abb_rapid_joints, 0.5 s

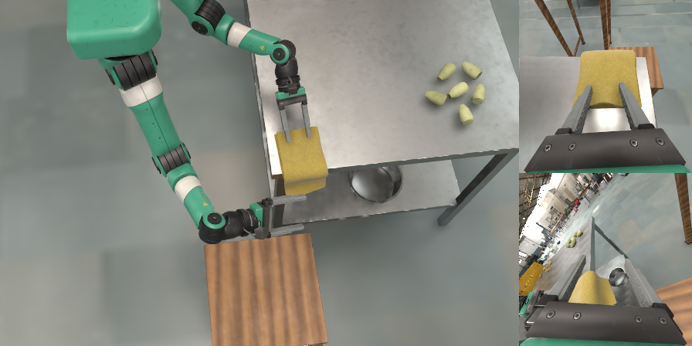R joints 67 17 90 -112 84 -21, 366 -486 915, 93 17 -33, -12 -70 -71, 74. L joints -33 38 54 -138 62 -60, 405 -228 842, 11 -76 -64, -99 -14 0, 50. Torso joints 243. Base. Camera 196 -959 2316, 5 39 -92, 99 -12 1
T_ROB_R: MoveAbsJ [66.9,17.2,89.7,-112.3,84.1,-21.2], vmax, fine, tool0;
T_ROB_R: g_MoveTo 74.1;
T_ROB_L: MoveAbsJ [-32.6,38.0,54.3,-138.3,61.6,-59.7], vmax, fine, tool0;
T_ROB_L: g_MoveTo 50.0;
Set_torso [242.8];
Set_base [0.0,0.0,0.0];

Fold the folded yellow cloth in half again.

T_ROB_R: MoveAbsJ [66.9,17.2,89.7,-112.3,84.2,-21.1], vmax, fine, tool0;
T_ROB_L: MoveAbsJ [-37.2,46.8,37.0,-136.9,52.4,-62.2], vmax, fine, tool0;
